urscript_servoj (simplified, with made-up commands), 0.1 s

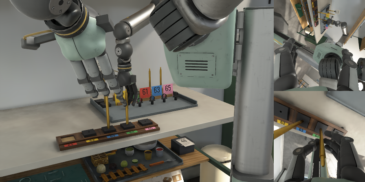R joints 104 54 -119 129 -71 -5 -87, 394 -251 141, 0 0 -100, -35 -94 0, 6, tips 0 -6 143, 23 22 147, 0 17 145, -23 22 147. L joints 55 143 -61 129 -40 85 -132, 205 366 450, 11 -88 -47, 24 -44 87, 126, tips 0 76 145, 23 -74 147, 0 -74 147, -23 -74 147. Torso joints 850. Base. Camera -36 872 527, 31 -91 -27, -95 -31 -3
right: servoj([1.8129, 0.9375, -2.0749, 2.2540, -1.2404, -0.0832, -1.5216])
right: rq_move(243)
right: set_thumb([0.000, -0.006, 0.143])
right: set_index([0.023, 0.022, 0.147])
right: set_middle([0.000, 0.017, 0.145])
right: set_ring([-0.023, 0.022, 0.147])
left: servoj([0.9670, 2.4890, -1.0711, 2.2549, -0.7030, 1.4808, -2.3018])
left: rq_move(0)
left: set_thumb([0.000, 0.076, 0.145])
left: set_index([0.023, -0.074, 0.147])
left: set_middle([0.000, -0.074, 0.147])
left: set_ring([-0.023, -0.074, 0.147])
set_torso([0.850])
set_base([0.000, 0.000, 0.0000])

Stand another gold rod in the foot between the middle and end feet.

right: servoj([1.7982, 0.9439, -2.0516, 2.2465, -1.2571, -0.0804, -1.1029])
right: rq_move(255)
right: set_thumb([0.000, 0.006, 0.137])
right: set_middle([0.000, 0.002, 0.140])
right: set_ring([-0.023, 0.023, 0.147])
left: servoj([0.9700, 2.4902, -1.0667, 2.2540, -0.7039, 1.4846, -2.2968])
set_torso([0.849])
